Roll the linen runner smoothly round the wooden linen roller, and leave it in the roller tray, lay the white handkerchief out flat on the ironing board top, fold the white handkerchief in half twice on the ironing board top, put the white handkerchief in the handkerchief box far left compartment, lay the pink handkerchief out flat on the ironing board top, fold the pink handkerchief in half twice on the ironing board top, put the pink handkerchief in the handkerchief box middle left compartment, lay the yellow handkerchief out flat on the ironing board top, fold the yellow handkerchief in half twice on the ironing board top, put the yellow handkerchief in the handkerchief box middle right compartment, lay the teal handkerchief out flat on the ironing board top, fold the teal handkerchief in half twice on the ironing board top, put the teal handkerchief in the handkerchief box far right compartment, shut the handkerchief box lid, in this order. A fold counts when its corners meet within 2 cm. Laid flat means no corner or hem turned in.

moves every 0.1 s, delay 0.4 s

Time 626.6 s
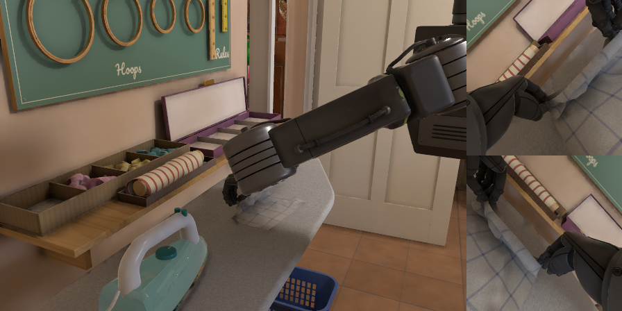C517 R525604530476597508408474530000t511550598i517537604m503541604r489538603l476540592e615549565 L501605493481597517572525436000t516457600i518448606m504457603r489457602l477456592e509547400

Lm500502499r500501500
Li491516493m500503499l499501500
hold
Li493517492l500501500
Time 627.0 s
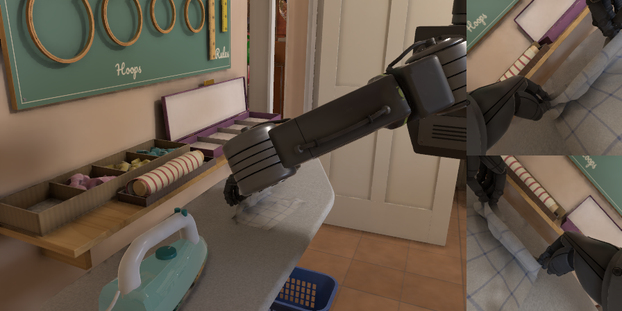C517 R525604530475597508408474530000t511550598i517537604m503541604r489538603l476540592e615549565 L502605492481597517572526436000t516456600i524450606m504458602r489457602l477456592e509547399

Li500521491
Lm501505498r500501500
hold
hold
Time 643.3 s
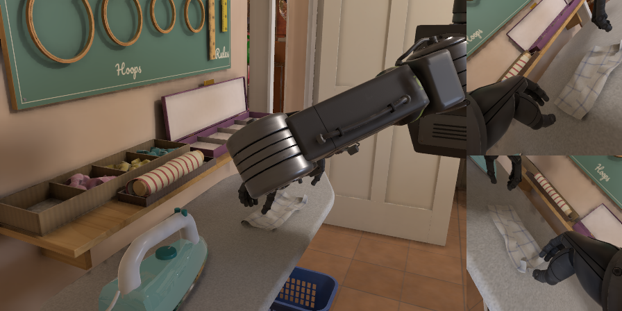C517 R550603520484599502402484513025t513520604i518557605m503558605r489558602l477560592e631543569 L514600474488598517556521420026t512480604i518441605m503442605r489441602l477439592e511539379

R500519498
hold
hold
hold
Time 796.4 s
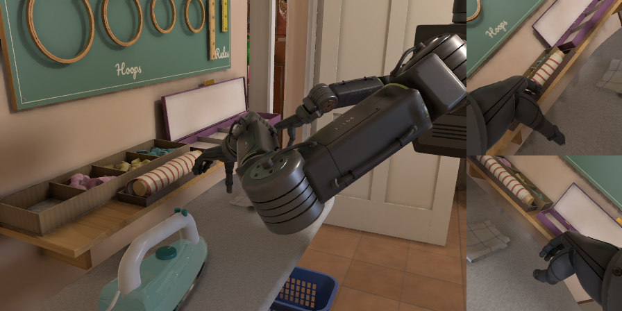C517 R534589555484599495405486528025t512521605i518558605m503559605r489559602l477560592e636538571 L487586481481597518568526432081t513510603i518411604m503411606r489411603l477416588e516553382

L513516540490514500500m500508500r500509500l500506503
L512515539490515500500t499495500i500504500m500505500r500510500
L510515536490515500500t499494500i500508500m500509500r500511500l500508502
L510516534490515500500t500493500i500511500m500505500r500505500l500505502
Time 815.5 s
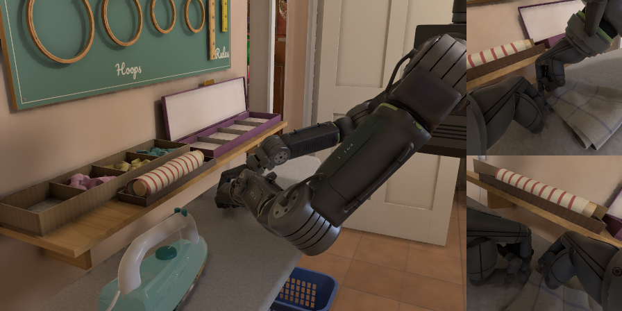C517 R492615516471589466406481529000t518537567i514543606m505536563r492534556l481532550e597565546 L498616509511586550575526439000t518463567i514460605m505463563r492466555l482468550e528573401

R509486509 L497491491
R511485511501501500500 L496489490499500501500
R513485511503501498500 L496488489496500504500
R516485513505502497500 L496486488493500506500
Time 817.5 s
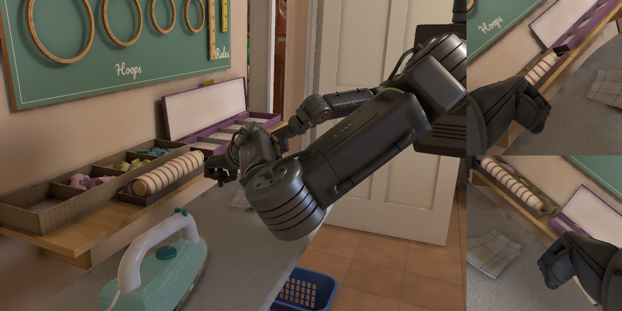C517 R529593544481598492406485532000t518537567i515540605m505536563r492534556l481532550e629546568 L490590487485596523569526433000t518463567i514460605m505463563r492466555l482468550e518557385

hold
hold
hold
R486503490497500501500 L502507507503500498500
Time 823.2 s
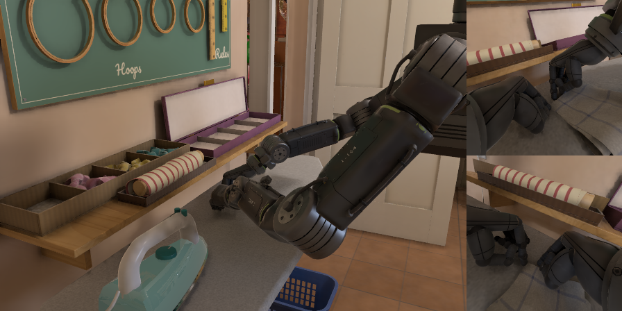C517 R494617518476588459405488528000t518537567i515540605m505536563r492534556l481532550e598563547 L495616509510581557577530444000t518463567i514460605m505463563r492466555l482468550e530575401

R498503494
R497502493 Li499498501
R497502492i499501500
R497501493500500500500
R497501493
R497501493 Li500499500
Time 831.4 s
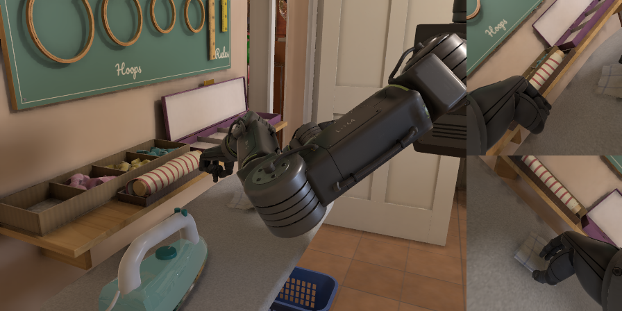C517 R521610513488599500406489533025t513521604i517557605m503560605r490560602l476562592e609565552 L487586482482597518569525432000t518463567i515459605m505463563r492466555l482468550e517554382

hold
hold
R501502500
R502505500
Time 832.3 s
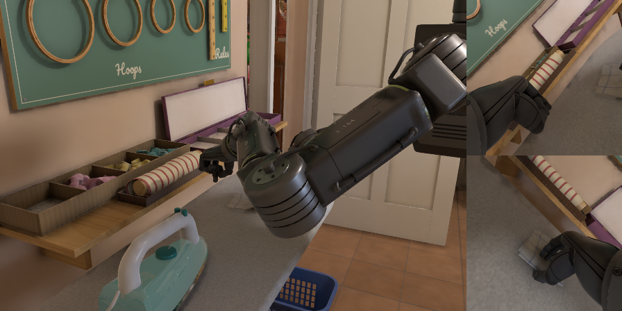C517 R520614513488599500406489533028t513519605i517560605m503560605r490560602l476562592e609566551 L487586482482597518569525432000t518463567i515459605m505463563r492466555l482468550e517554382

Rt501507499i500497500m500498500r500494500l500494500
R500503500t501513497i500494499m500497499
R498503501t502519495i500490498m500495499
Rt501514496m500495499r500497500l501497500
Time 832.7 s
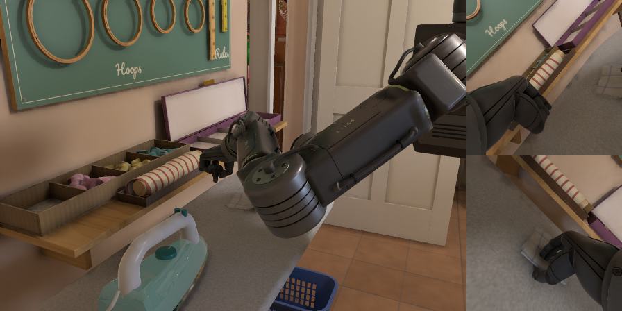C517 R521616513488599500406489533028t513519605i517560605m503560605r490560602l476562592e609567550 L487586482482597518569525432000t518463567i515459605m505463563r492466555l482468550e517554382

R498500501t501512496i500492498m500495499
R499501501t500509497i500494498m500495499r500497500l500497500
R498502501i500494498m500496499r500497500l500497500
R498502501t500508497i500493498m500496499r500497500
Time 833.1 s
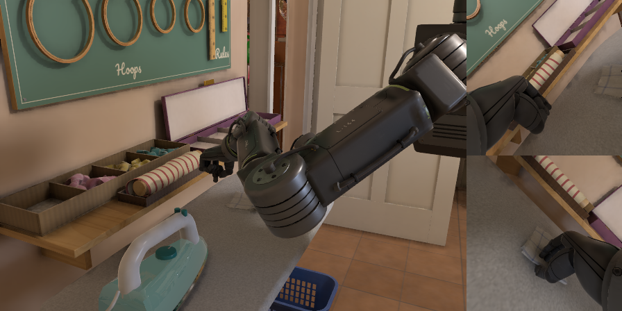C517 R520616513488599499406489533013t514530602i517554604m503557605r490555602l476556592e609567550 L487586482482597518569525432000t518463567i515459605m505463563r492466555l482468550e517554382

R498502501r500497500l500498500
R498501500i500493498m500497499l500498500
Rt501509496i500492498m501496499r500498500
hold
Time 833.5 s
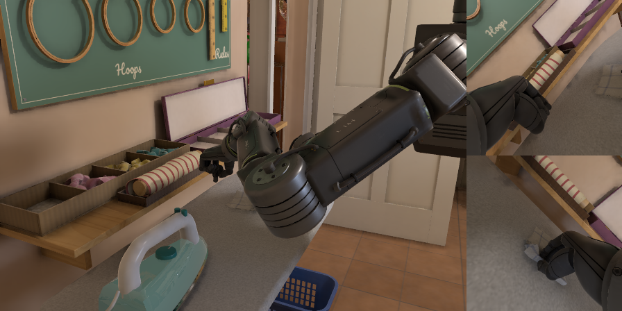C517 R520616513488599500406489533002t514537601i517551604m503552604r490552602l477553592e609567550 L487586481482597518569525432000t518463567i515459605m505463563r492466555l482468550e517554382

R500502500t500510496r500498500l500499500
Rl500499500
Rt499508497i499493498
Rt499506498i499494498m500498500r500498499l500499500
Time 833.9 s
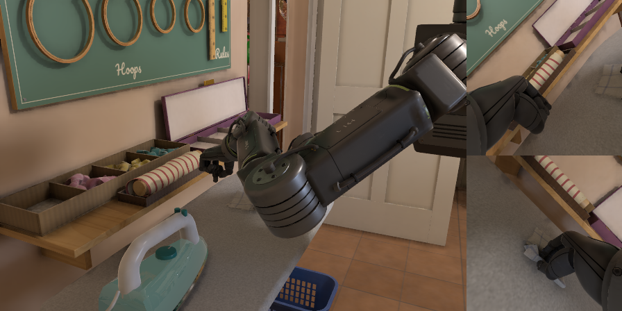C517 R519616513488599500406489533001t515537601i518550604m503551604r490549603l477550592e608567550 L487586481482597518569525432000t518463567i515459605m505463563r492466555l482468550e517554382

R501501500t499509497i499493498m500497500
Rt500512495i499492497m500496499l500499500
R500501500i500491497l500499500
Rt500512495r500499500l500499500
R500501500
Ri499490497m500495499
R501501500t500512495r500499500l500499500
Rt500513494m500495498
Rt500514494i499490496m500495498r500498500l500499500
hold
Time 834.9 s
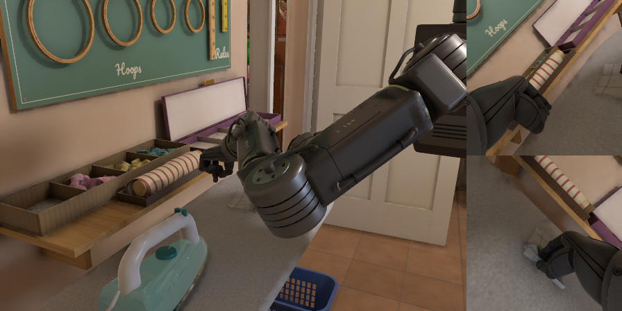C517 R519616513488599500406489533001t515536602i518549605m504549605r490546602l476548592e608567550 L487586481482597518569525432000t518463567i515459605m505463563r492466555l482468550e517554382

hold
Ri500489496l501499500
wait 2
R500498500
R500495500m500495498
R499491500
R498488501t500514494
R497487502r500499500
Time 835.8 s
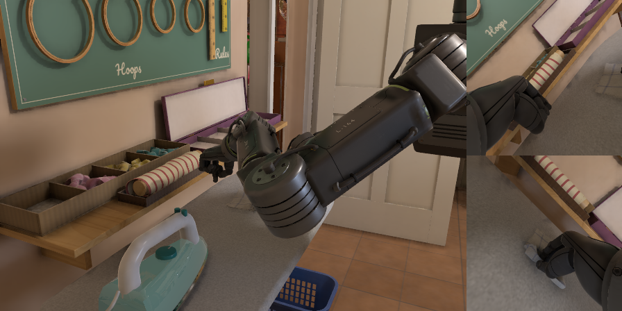C517 R519616514488599500406489533000t515537602i517549605m504548605r490545602l477546592e608567550 L487586482482597518569525432000t518463567i515459605m505463563r492466555l482468550e517554382

R496486503
R495485503501500501500l500499500
R494483504502500502500
R492481505503501504500
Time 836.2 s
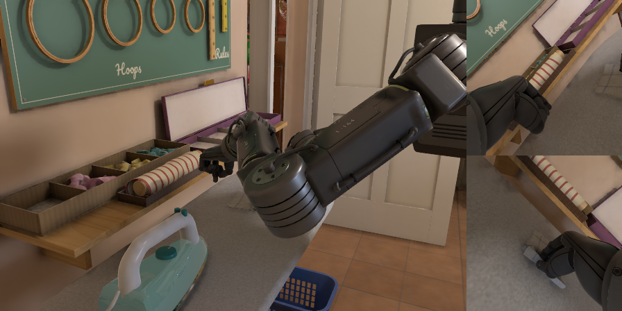C517 R518614514488599500406489533000t515537602i517549605m503548605r490545602l477546592e608566550 L487586482482597518569525432000t518463567i515459605m505463563r492466555l482468550e517554382

R490479507503501504500
R489479508503501505500
R487479509503501504500
R487479509504502505500
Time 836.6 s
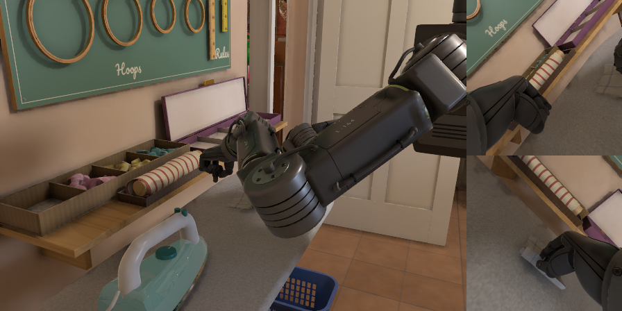C517 R516609515488599500406488533000t515537602i517550605m503548605r490544602l477545592e606565551 L487586482482597518569525432000t518463567i515459605m505463563r492466555l482468550e517554382

R487477509504502504500e491490503
R489477508504502505500e492490504
R490475507503501505500
R493474507503501505500
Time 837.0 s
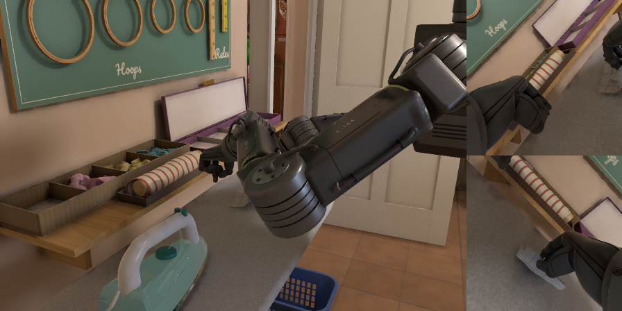C517 R513603517483599503407483533000t515537602i517550605m503548605r490544602l477545592e605563552 L487586482482597518569525432000t518463567i515459605m505463563r492466555l482468550e517554382

R495473508502502505500
R498473509502502505500
R501474510502502505500
R502473513502502505500
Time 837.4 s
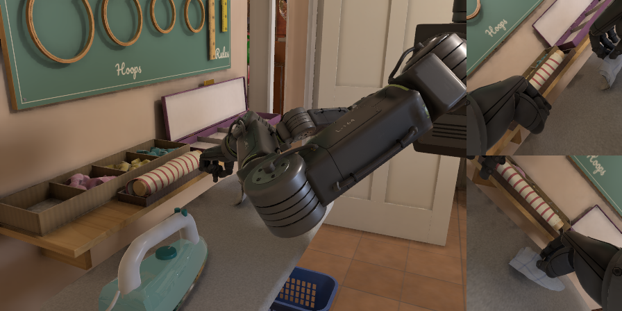C517 R509595520479597508409477534000t515537602i517550605m503548605r490544602l477545592e602560553 L487586481482597518569525432000t518463567i515459605m505463563r492466555l482468550e517554382

R503473514503502505500
R503472514502502505500
R504470513502502505500
R506469513502502505500e504486511
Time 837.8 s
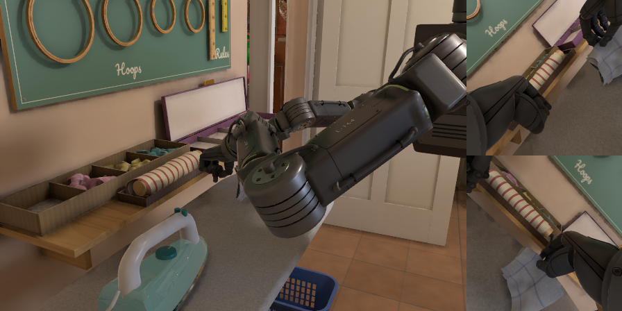C517 R507587523474596510411472535000t515537602i517550605m503548605r490544602l477545592e602558554 L487586482482597518569525432000t518463567i515459605m505463563r492466555l482468550e517554382

R506470511502502504500
R505478509502501503500
hold
R502495502
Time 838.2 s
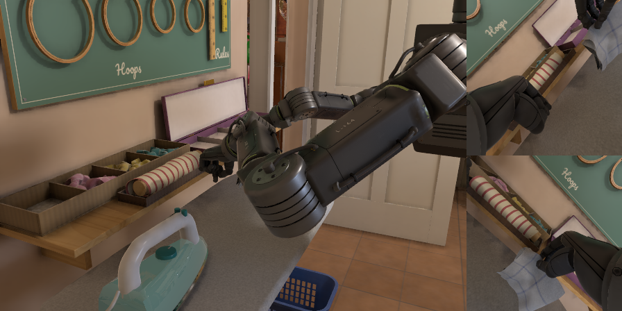C517 R508578527469594513413466536000t515537602i517550605m503548605r490544602l477545592e603555557 L487586482482597518569525432000t518463567i515459605m505463563r492466555l482468550e517554382

hold
hold
hold
hold
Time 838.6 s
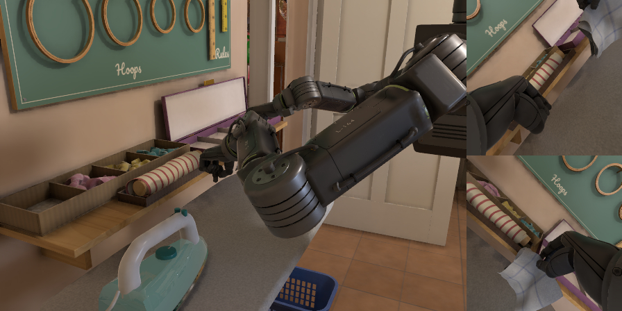C517 R509570530466593515415462537000t515537602i517550605m503548605r490544602l477545592e604552560 L487586482482597518569525432000t518463567i515459605m505463563r492466555l482468550e517554382

hold
hold
hold
hold
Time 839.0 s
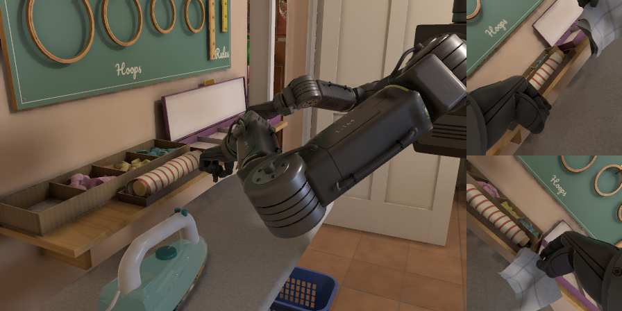C517 R509570530466593515415462537000t515537602i517550605m503548605r490544602l477545592e604552560 L487586482482597518569525432000t518463567i515459605m505463563r492466555l482468550e517554382

hold
hold
R498490506500501502500
R495481513501501503500
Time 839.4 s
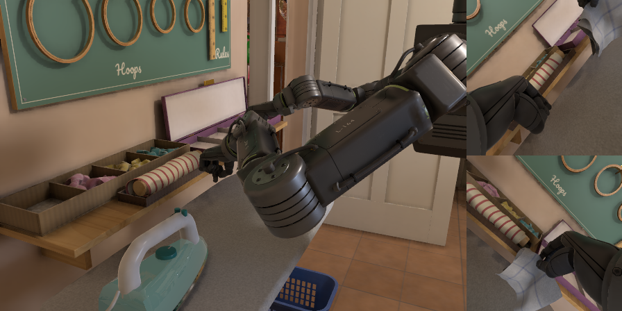C517 R509570530466593515415462537000t515537602i517550605m503548605r490544602l477545592e604552560 L487586482482597518569525432000t518463567i515459605m505463563r492466555l482468550e517554382

R492474519501501504500
R490473521502501504500
R488474522502501505500
R487477523502501505500
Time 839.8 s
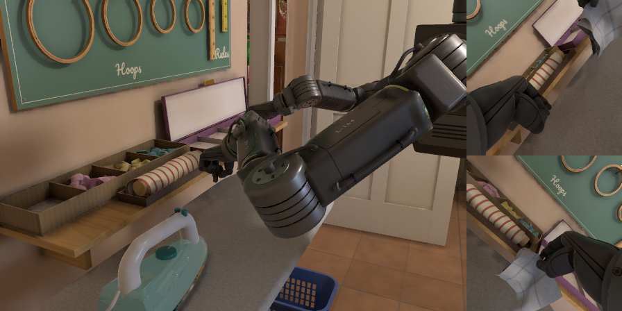C517 R509570531465593515415462537000t515537602i517550605m503548605r490544602l477545592e604552560 L487586482482597518569525432000t518463567i515459605m505463563r492466555l482468550e517554382

R486482524502501505500
R485486524502501505500
R485490524502501505500
R484493524502501505500
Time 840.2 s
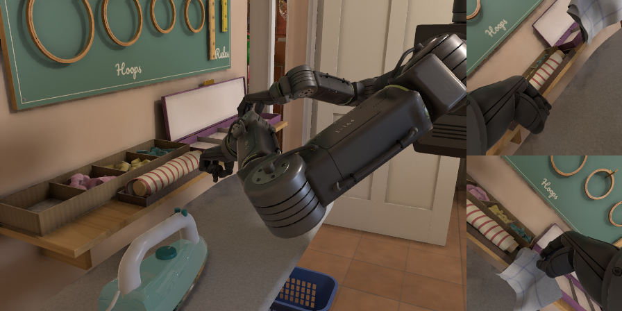C517 R506562537462591517417458537000t515537602i517550605m503548605r490544602l477545592e604548562 L487586482482597518569525432000t518463567i515459605m505463563r492466555l482468550e517554382

R482495525502501506500e497495501
R481496525502501506500
R480498525503501505500
R480499525503501505500
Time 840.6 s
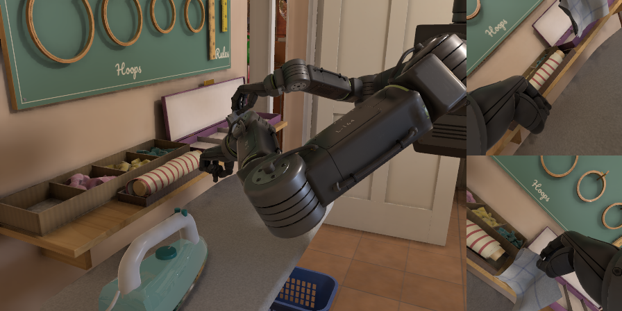C517 R501556544458589519420454537000t515537602i517550605m503548605r490544602l477545592e604546562 L487586482482597518569525432000t518463567i515459605m505463563r492466555l482468550e517554382

R479499525503500505500
R478498525502500505500
R478498524502501505500
R477499523502501505500
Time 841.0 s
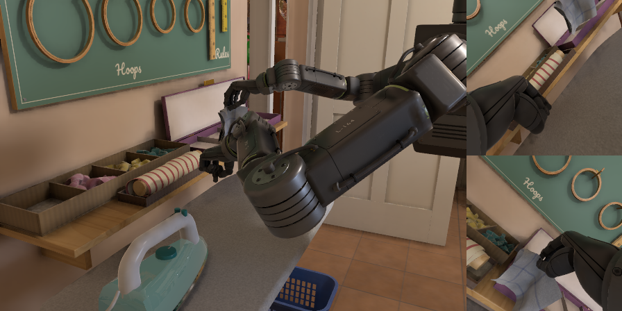C517 R495555552453586521423449537000t515537602i517550605m503548605r490544602l477545592e602545563 L487586482482597518569525432000t518463567i515459605m505463563r492466555l482468550e517554382

R476501521503501505500
R475503521503501505500
R475505521502501505500
R475507522502501504500e481497489
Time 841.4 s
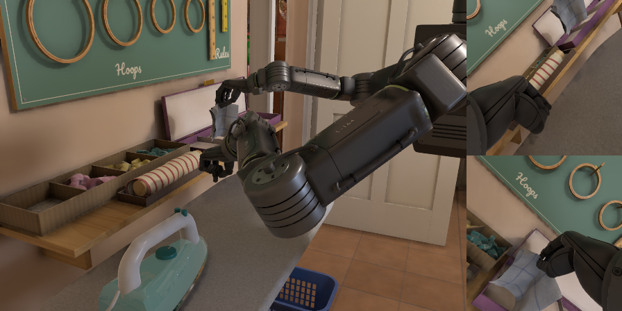C517 R488554560449583524425444536000t515537602i517550605m503548605r490544602l477545592e600544561 L487586482482597518569525432000t518463567i515459605m505463563r492466555l482468550e517554382

R476509521502501504500e481497489
R476510521502501504500
R476512520502501504500
R475512520502501504500
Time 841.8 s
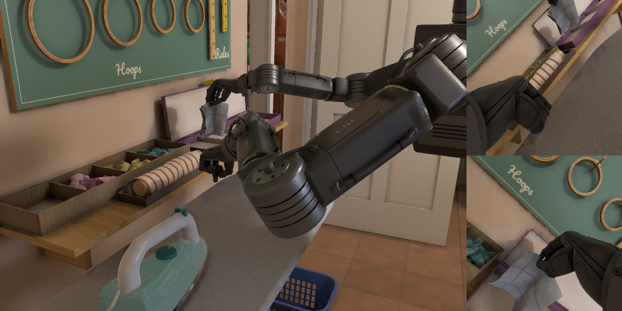C517 R480555567446580526428440535000t515537602i517550605m503548605r490544602l477545592e595544559 L487586482482597518569525432000t518463567i515459605m505463563r492466555l482468550e517554382

R474513518502501504500
R474514516502501504500
R481512510
hold
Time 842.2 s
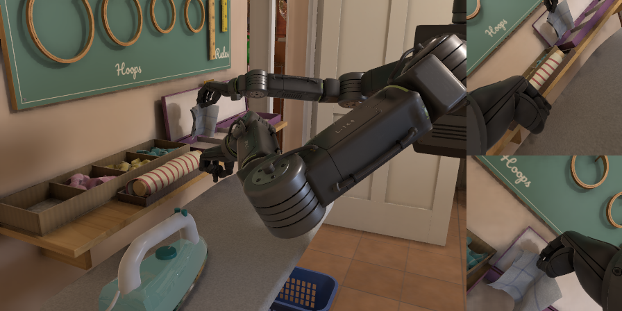C517 R472557574443577528431437535000t515538602i517550605m503548605r490544602l477545592e588544555 L487586482482597518569525432000t518463567i515459605m505463563r492466555l482468550e517554382

R497503501501500501500
hold
hold
hold
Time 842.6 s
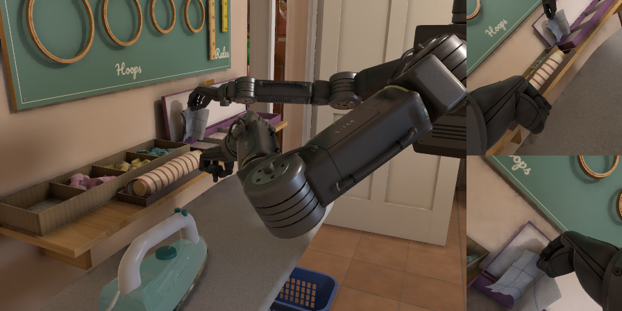C517 R463561579440575530434433534000t515538602i517550605m503548605r490544602l477545592e580543548 L487586482482597518569525432000t518463567i515459605m505463563r492466555l482468550e517554382

hold
hold
R501503501499495499500
R501507502499491498500
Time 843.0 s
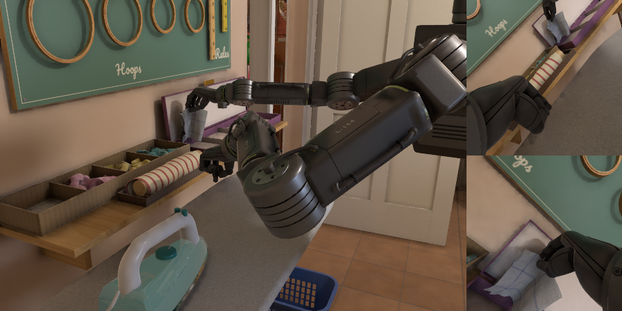C517 R462562580440574530434433534000t515538602i517550605m503548605r490544602l477545592e579543547 L487586482482597518569525432000t518463567i515459605m505463563r492466555l482468550e517554382

R501509504499487497500
R502511504499487497500
R503512504499490497500
R504514503498494496500
R505517502498497496500
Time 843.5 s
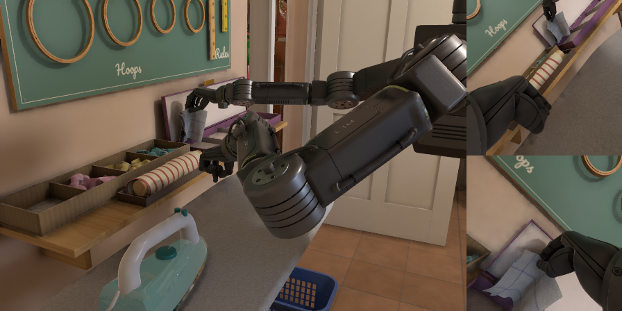C517 R462563580439575528432433531000t515538602i517550605m503548605r490544602l477545592e579542547 L487586481482597518569525432000t518463567i515459605m505463563r492466555l482468550e517554382

R505519501498499495500
R506519498498501494500
R507519496498502492500
R510518493497503491500
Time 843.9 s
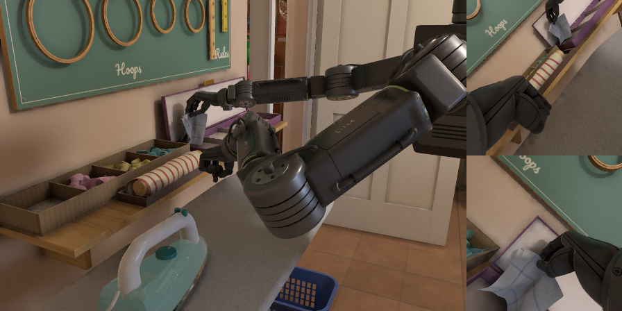C517 R462566580439577520427436524000t515538602i517550605m503548605r490544602l477545592e578537549 L487586482482597518569525432000t518463567i515459605m505463563r492466555l482468550e517554382

R512518493497503491500
R514517492497503491500
R515517492497503491500
R515516492497503490500e506496507
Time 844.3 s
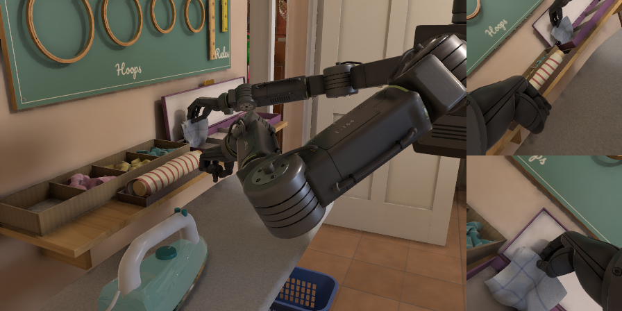C517 R464572581444581518423441525000t515538602i517550605m503548605r490544602l477545592e577535548 L487586482482597518569525432000t518463567i515459605m505463563r492466555l482468550e517554382

R515516492496503490500e505495506
R515515492496503490500e504494506
R515515492496503490500
R514514493496503490500
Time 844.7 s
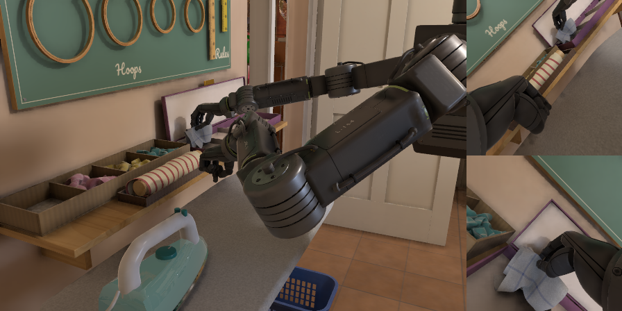C517 R467578579452586517419449529000t515538602i517550605m503548605r490544602l477545592e579536550 L487586482482597518569525432000t518463567i515459605m505463563r492466555l482468550e517554382

R514512493496503490500
R514512493496503490500
R514511492496503490500
R514511492495502490500
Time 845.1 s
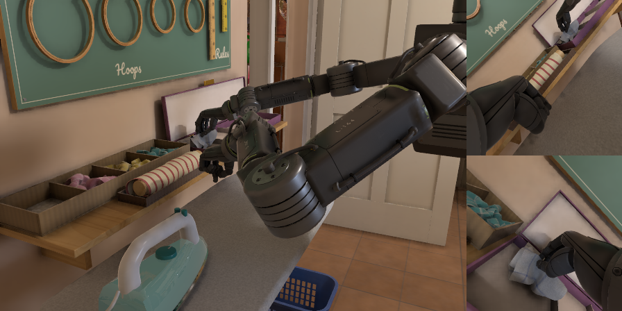C517 R472583576462591515415459534000t515538602i517550605m503548605r490544602l477545592e581535552 L487586482482597518569525432000t518463567i515459605m505463563r492466555l482468550e517554382

R514511491495502490500
R514510491495502490500
R514509491496502491500
R511506493497502493500
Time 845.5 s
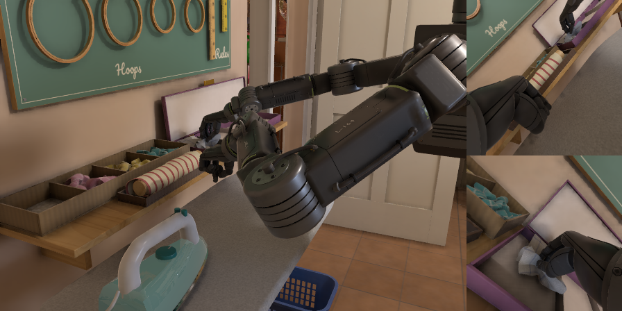C517 R476587574472595512413470538000t515537602i517550605m503548605r490544602l477545592e582534553 L487586482482597518569525432000t518463567i515459605m505463563r492466555l482468550e517554382

hold
Rr500499500
hold
hold
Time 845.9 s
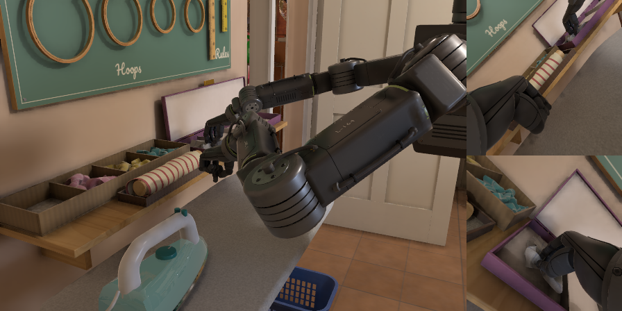C517 R480590571482598508411480542000t515537602i517550605m503548605r490544602l477545592e582533554 L487586482482597518569525432000t518463567i515459605m505463563r492466555l482468550e517554382

hold
R499493501501499504500
R497485502503499509500
R494479502504498512500
